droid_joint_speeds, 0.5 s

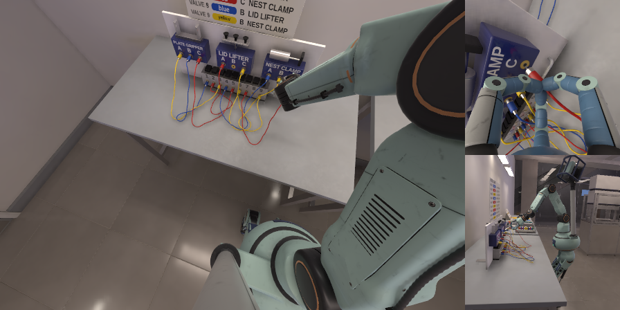R joints -24 21 118 -118 25 -43, 564 162 164, 75 -4 -66, -65 3 -76, 0, tips 0 -7 130, 8 3 134, -9 2 134. Torso joints 285. Base. Head 18 68. Camera 26 228 661, 35 12 -93, 31 -95 0

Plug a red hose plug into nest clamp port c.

[-0.02, -0.04, 0.08, -0.04, 0.03, 0.06, 1.00, 0.000, 0.000, 0.000, 0.000, 0.000, 0.000, 0.000, 0.000, 0.000, 0.000, -0.001, 0.000, 0.001, 0.00, 0.00]
